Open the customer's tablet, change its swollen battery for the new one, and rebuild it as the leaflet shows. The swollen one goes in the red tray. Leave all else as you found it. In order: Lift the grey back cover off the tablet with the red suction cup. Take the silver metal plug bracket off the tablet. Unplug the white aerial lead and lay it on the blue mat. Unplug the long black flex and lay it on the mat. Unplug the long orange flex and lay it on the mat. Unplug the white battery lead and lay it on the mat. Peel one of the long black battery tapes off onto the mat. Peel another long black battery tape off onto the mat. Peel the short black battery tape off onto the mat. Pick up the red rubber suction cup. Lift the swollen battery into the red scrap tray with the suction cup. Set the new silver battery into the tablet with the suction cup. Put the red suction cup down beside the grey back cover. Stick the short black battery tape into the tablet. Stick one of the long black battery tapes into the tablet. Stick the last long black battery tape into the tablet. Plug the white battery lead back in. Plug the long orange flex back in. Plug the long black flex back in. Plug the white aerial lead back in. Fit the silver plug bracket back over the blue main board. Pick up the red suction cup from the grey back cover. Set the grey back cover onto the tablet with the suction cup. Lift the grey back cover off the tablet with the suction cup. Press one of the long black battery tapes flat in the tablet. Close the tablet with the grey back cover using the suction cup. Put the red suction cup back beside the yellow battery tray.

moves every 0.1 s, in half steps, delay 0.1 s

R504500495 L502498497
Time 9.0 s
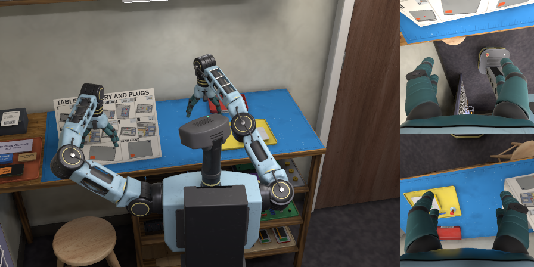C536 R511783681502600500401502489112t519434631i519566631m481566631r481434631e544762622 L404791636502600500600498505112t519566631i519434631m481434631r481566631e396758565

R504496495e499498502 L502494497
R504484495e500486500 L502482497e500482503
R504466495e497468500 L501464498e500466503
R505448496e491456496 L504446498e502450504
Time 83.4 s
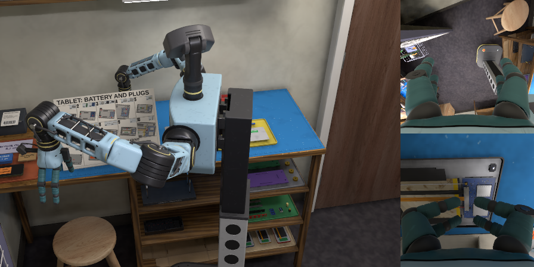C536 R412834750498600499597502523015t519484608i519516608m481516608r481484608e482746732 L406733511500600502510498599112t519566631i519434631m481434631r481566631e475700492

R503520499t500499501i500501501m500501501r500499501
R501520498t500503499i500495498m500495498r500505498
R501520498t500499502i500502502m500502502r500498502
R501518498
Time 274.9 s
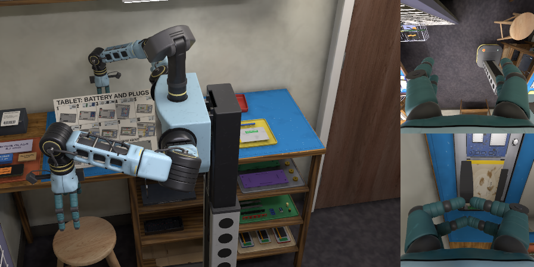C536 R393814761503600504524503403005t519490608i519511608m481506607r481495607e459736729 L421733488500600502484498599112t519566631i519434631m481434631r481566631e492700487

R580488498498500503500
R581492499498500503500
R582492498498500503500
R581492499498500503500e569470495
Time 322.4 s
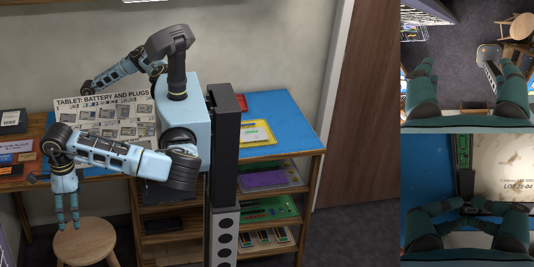C536 R375842727497600494597505523009t519487609i519513609m481505607r481495607e444746724 L421733488500600502484498599112t519566631i519434631m481434631r481566631e492699487

R503500500504500501500
R503500500504500501500
R503500500504500501500
R503500500504500501500
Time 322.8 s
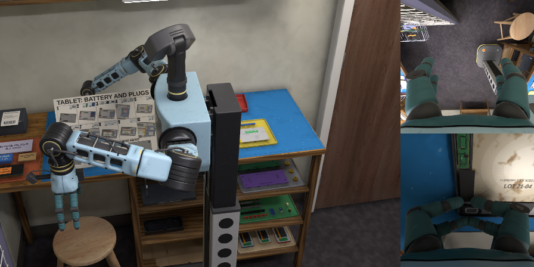C536 R375842727496600497597504524009t519487609i519513609m481505607r481495607e444746724 L421733488500600502484498599112t519566631i519434631m481434631r481566631e492699487

R503500500504500501500
R503498500504500501500
R503498500504500501500
R503500500504500501500
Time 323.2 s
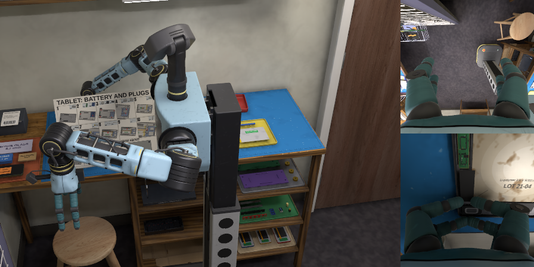C536 R375842727496600500597504523009t519487609i519513609m481505607r481495607e444746724 L421733488500600502484498599112t519566631i519434631m481434631r481566631e492699487

R503500500504500501500
R503500500504500501500
R503500500504500501500
R503500500504500501500
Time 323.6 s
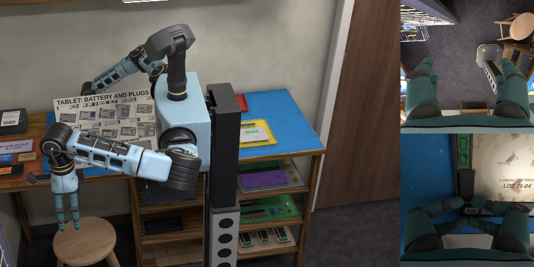C536 R375842727496600502597504523009t519487609i519513609m481505607r481495607e444746724 L421733488499600502484498599112t519566631i519434631m481434631r481566631e492699487

R503500500504500501500
R500498500504500501500t500506496i500490493m500492494
R500500500504500501500t500503499i500495498m500491494r500509494
R501498498500500500500t500502504i500500505m500499502r500501502
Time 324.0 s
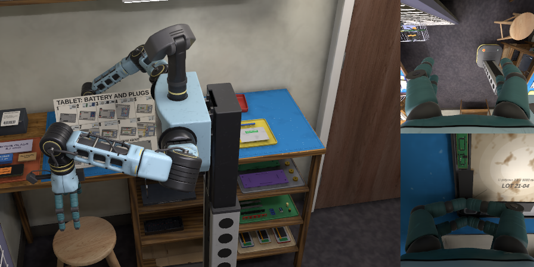C536 R375842727495600504597503524000t519493606i519505604m481505607r481495607e444746724 L421733488499600502484498599112t519566631i519434631m481434631r481566631e492699487

R503500500i500499505
R503500500t500501502i500501503m500500501r500500501
Rt500502497i500496497m500495497r500505497
Rt500506495i500491493m500491494r500510494
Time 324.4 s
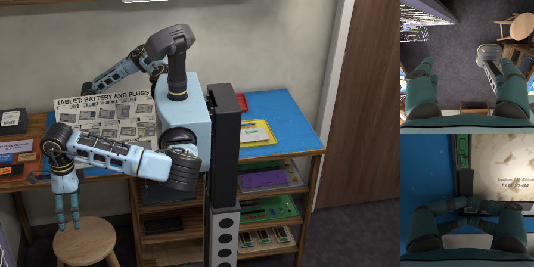C536 R375842727495600503597504523000t519494609i519505608m481506608r481494608e445746724 L421733488499600502484498599112t519566631i519434631m481434631r481566631e492699487

Rt500507494i500489491m500488492r500512492
R502498501498494499500t500505496i500492494m500491494r500509494
R502490504495486496500t500501498i500498497m500497497r500503497
R504486505494478495500t500497500i500504501m500503500r500497500
R504484508494468495500t500497501i500505502m500504501r500496501
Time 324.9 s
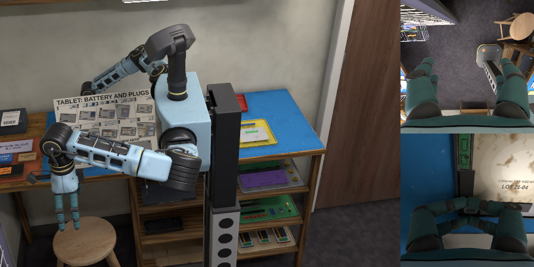C536 R375841727497600501596503529000t519493608i519506608m481506609r481494609e444746724 L421733488500600502484498599112t519566631i519434631m481434631r481566631e492699487

R505486506496462495500
R505490506498458496500m500502500r500498500
R505492506498458499500i500501500
R505496504498458499500
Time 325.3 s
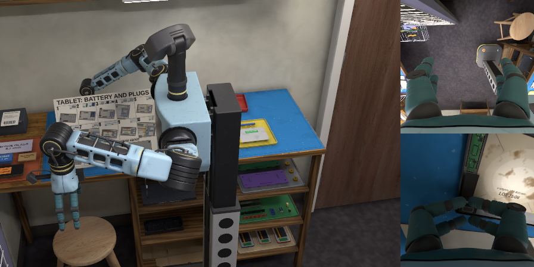C536 R376839728499600499587501550002t519491609i519509609m481509609r481491609e445745724 L421733488499600502484498599112t519566631i519434631m481434631r481566631e492699487

R505498504498458499500
R505498504498458499500
R505498504498458499500
R506498505500458500500
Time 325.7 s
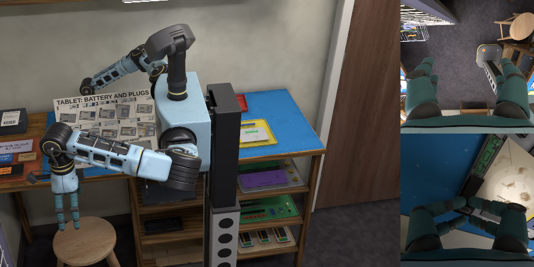C536 R377839728500600498570501571002t519491609i519510609m481510609r481490609e445745724 L421733488499600502484498599112t519566631i519434631m481434631r481566631e492699487

R506498505500458500500
R506498505500456500500
R505498504498456499500
R504498505498456499500
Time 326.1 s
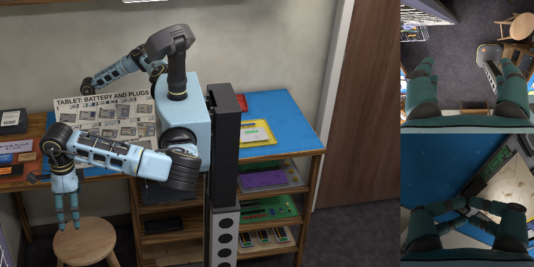C536 R378839728501600498550501586002t519491609i519510609m481510609r481490609e445745725 L421733488499600502484498599112t519566631i519434631m481434631r481566631e492699487

R505498504498458499500
R506498505500458500500
R506498505500458500500
R506498505500458500500
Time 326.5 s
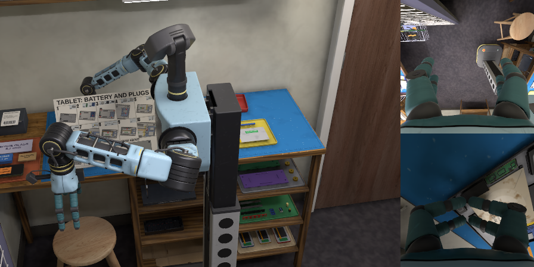C536 R380839728502600498528501596002t519491609i519510609m481510609r481490609e445745725 L421733488500600502484498599112t519566631i519434631m481434631r481566631e492699487

R505500504500458497500
R505500504500458497500
R505502504501458498500
R506504505504458498500
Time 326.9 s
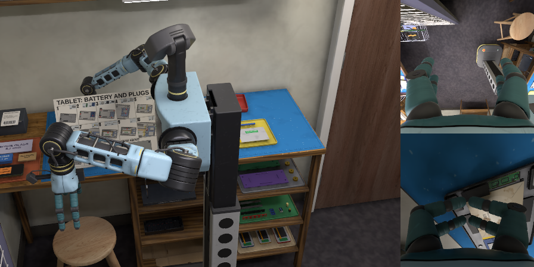C536 R381839729504600498507501600002t519491609i519510609m481510609r481490609e445745725 L421733488499600502484498599112t519566631i519434631m481434631r481566631e492699487

R506504505504458498500
R508506503504460498500
R506504502503466500500
R506504502503474500500
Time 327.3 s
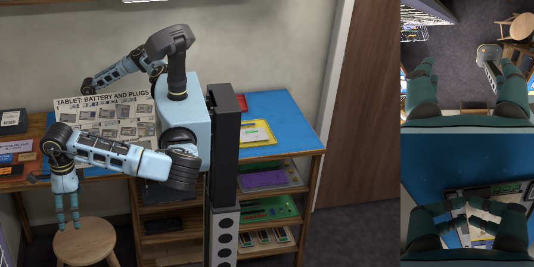C536 R382840729505600502484499599002t519491609i519510609m481510609r481490609e445746725 L421733488499600502484498599112t519566631i519434631m481434631r481566631e492699487

R503502502503484500500
hold
R503500500
R503500500500498500500
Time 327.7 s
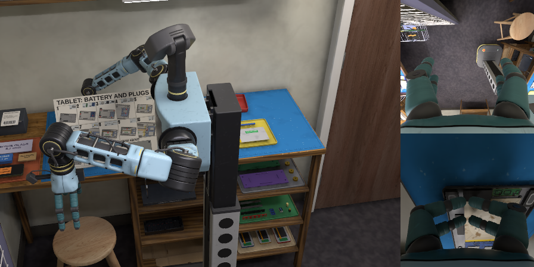C536 R383840730505600503477498597002t519491609i519510609m481510609r481490609e445746725 L421733488499600502484498599112t519566631i519434631m481434631r481566631e492699487

hold
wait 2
R500498500
R497498498
R495498496
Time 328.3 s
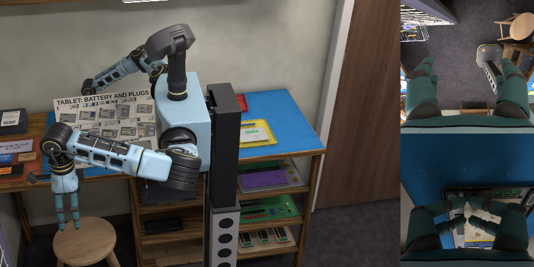C536 R383841730505600503477498597002t519491609i519510609m481510609r481490609e445746724 L421733488499600502484498599112t519566631i519434631m481434631r481566631e492699487

R495500496
R497500498
hold
hold
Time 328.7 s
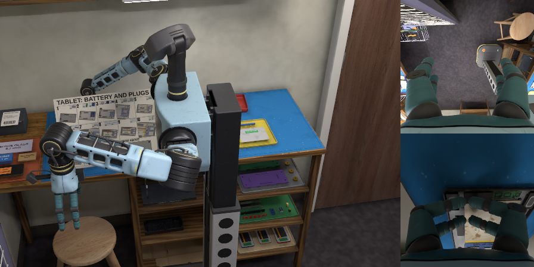C536 R382841729505600503477498597002t519491609i519510609m481510609r481490609e444746724 L421733488500600502484498599112t519566631i519434631m481434631r481566631e492699487

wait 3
R503500500
R503502500
R503504500
hold
R503504500
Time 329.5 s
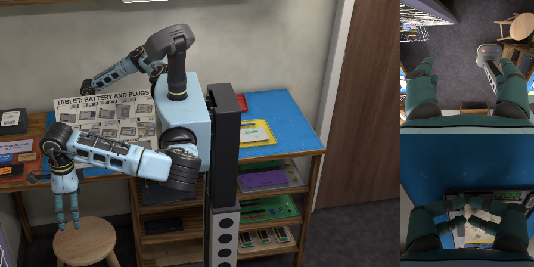C536 R382841729505600503477498597002t519491609i519510609m481510609r481490609e444747724 L421733488499600502484498599112t519566631i519434631m481434631r481566631e492699487

hold
R503504500
hold
R502504501
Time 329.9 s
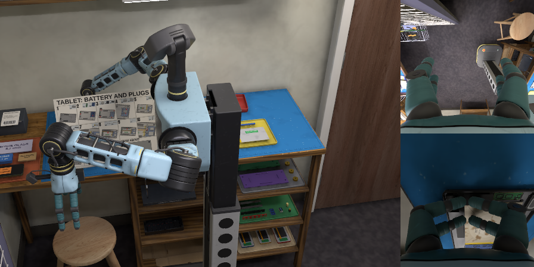C536 R382842730505600503477498597002t519491609i519509608m481510609r481490609e444747724 L421733488499600502484498599112t519566631i519434631m481434631r481566631e492699487

R503498500
hold
Ri500501501
R500498500
Ri500501501
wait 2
R503500500
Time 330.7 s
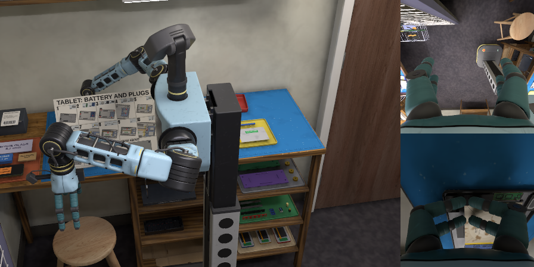C536 R382842730505600503477498597003t519491609i519510608m481510609r481490609e444747724 L421733488499600502484498599112t519566631i519434631m481434631r481566631e492699487

R503502500
hold
hold
R503502500
Ri500501502
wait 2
Rt500505500i500496501m500495500r500505500
hold
Rt500501499i500495500m500495500
Rt500502499i500498499m500499499r500501499
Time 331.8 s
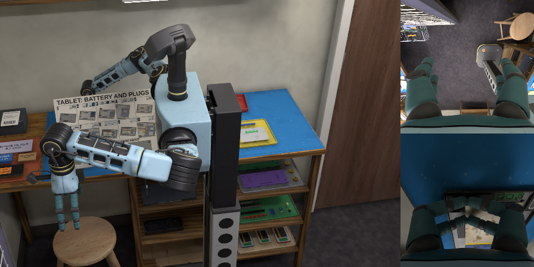C536 R382842729505600503477498597000t519493610i519507609m481507610r481493610e444747724 L421733488499600502484498599112t519566631i519434631m481434631r481566631e492699487

Rt500503497i500496497m500497497r500504497
Rt500505496i500495496m500495495r500505495
hold
R502502501t500505497
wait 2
Rt500506495i500492494m500493495r500507495
Rt500508494i500490492m500491493r500509493
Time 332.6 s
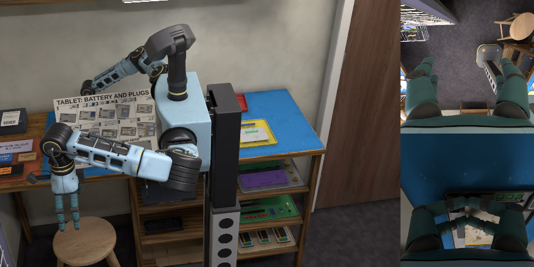C536 R382842729505600503477498597000t519493609i519507608m481505608r481495608e444747724 L421733488499600502484498599112t519566631i519434631m481434631r481566631e492699487

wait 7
R502502501
hold
hold
Rt500511491i500486488m500487489r500513489
Rt500514488i500482483m500483484r500517484
Ri500482482m500483483r500517483
hold
R502502504
hold
R502500501
Rt500511491i500483485
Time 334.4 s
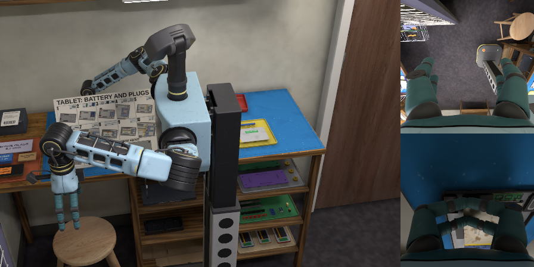C536 R382842730505600503477498597000t519496607i519505607m481505608r481495608e444747724 L421733488499600502484498599112t519566631i519434631m481434631r481566631e492699487

R503500500
hold
Ri500483484
hold
hold
R502502501
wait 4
R502498501t500510492i500484486m500484485r500516485
Rt500505496i500491493m500491492r500509492
R500498500t500498501i500500499m500500499r500499499
R501496498t500495502i500504502m500505501r500495501
R500496497t500495502i500504502
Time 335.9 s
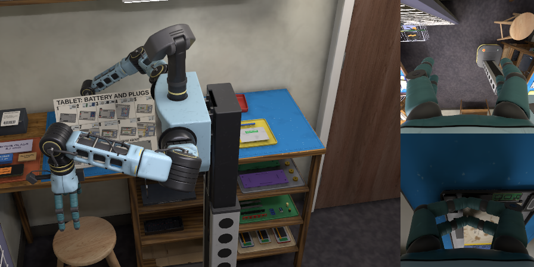C536 R382842730505600503477498597000t519494607i519506608m481506608r481494608e444747724 L421733488500600502484498599112t519566631i519434631m481434631r481566631e492699487

Rm500503501r500497501
R498498496
R499500494t500498501i500501500
Rt500498501
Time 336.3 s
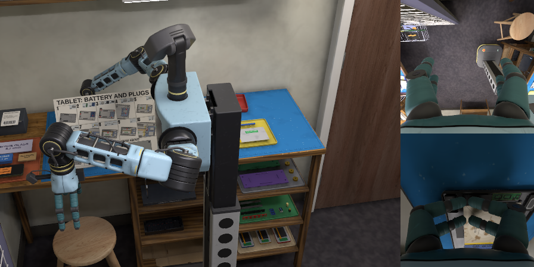C536 R381842730505600503477498597002t519491609i519509609m481509609r481490609e443747724 L421733488499600502484498599112t519566631i519434631m481434631r481566631e492699487

hold
Rt500500501
Rt500501500
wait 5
R502500501
R502502501
R503504500i500500501
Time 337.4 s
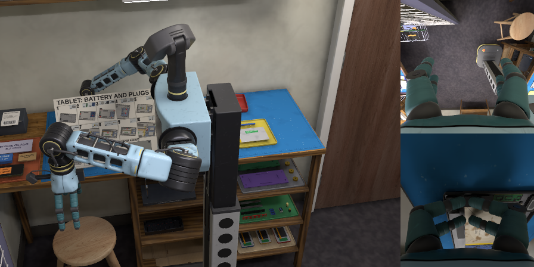C536 R381842729505600503477498597003t519490609i519509608m481509609r481490609e443747724 L421733488499600502484498599112t519566631i519434631m481434631r481566631e492699487

R503504500
hold
Ri500501502
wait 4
Ri500496501m500495500r500505500
hold
Ri500496501r500505500
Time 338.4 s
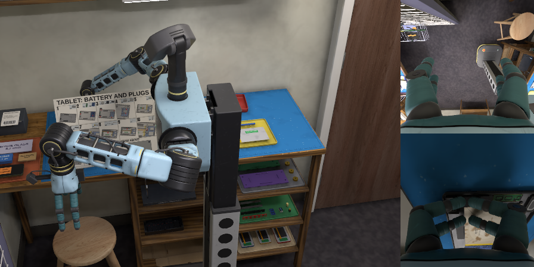C536 R381842729505600503477498597000t519490609i519507608m481507609r481493609e443747724 L421733488499600502484498599112t519566631i519434631m481434631r481566631e492699487

Rt500501499i500501500m500499499r500500499
Rt500503498i500499499m500497497r500502497
Ri500498498m500497496r500503496
Rt500504498i500497498m500496496r500504496
Ri500496498m500496497r500505497
Rm500495497r500505497
Ri500495497
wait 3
R503504500
R503504500503500500500
hold
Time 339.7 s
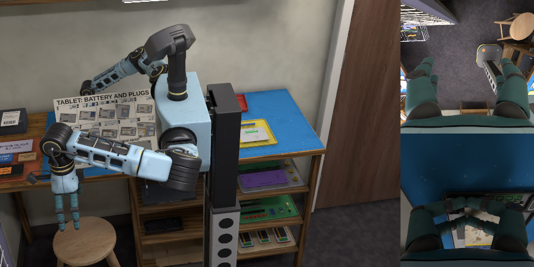C536 R381842729505600503477498597000t519491608i519506607m481506608r481494608e443747723 L421733488499600502484498599112t519566631i519434631m481434631r481566631e492699487

R502504501504500501500
hold
R502504501503500500500
R503504500503500500500
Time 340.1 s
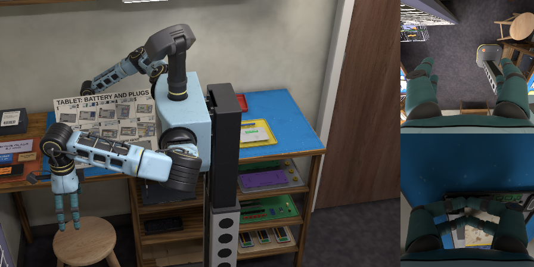C536 R381842729504600505477496597000t519492608i519506607m481506608r481494608e444747724 L421733488499600502484498599112t519566631i519434631m481434631r481566631e492699487

hold
hold
R502506501501500498500
hold
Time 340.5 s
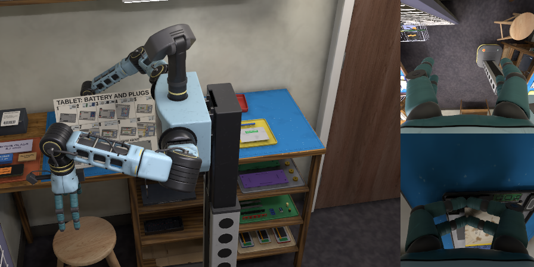C536 R381842729504600506477495597000t519492608i519506607m481506608r481494608e444747724 L421733488499600502484498599112t519566631i519434631m481434631r481566631e492699487

hold
hold
hold
Rt500505497i500493496m500493495r500507495
Ri500493495m500493494
Rr500508494
Ri500492495
hold
hold
hold
hold
Rt500507495i500490493m500491492r500509492
Rm500490492r500510492
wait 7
R503504500500500500500
R503502500499500502500
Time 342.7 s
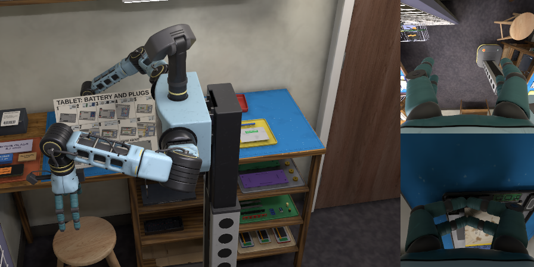C536 R381843729504600506477495597000t519492608i519506607m481505607r481495607e444747724 L421733488499600502484498599112t519566631i519434631m481434631r481566631e492699487

hold
R502502501499500502500
R502502501499500502500
R503502500498500503500
